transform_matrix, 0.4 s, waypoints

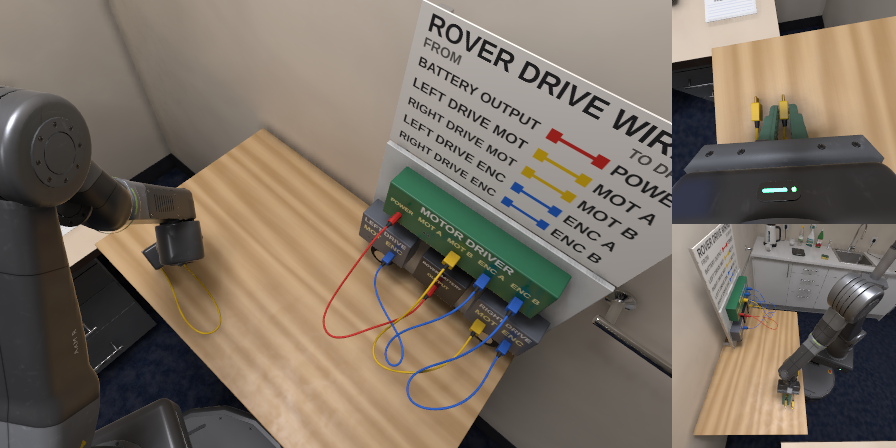R 487 -216 19, 57 17 -80, 28 -96 0, 15. Camera -67 -296 843, 45 -30 -84, -47 -88 6
matrix: 0.773 0.275 0.572 0.487 0.219 -0.961 0.167 -0.216 0.596 -0.004 -0.803 0.019; gripper: 0.015

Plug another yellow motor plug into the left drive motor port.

matrix: 0.772 0.271 0.575 0.483 0.218 -0.963 0.160 -0.218 0.597 0.002 -0.802 0.029; gripper: 0.000
